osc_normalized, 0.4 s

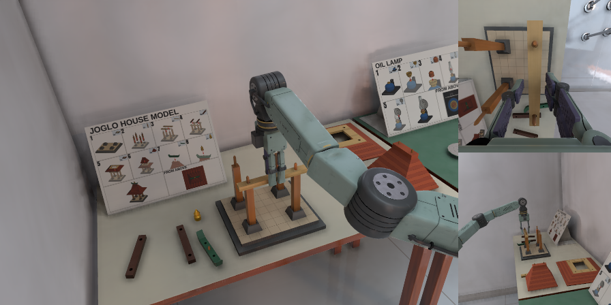R 790 274 201, 0 -1 -100, -99 14 0, 40. Base. Camera 115 672 768, 78 -32 -53, -44 -89 -10

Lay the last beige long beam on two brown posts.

[-0.004, -0.146, 0.402, -0.013, 0.001, -0.097, 0.48, 0.000, 0.000, 0.000]
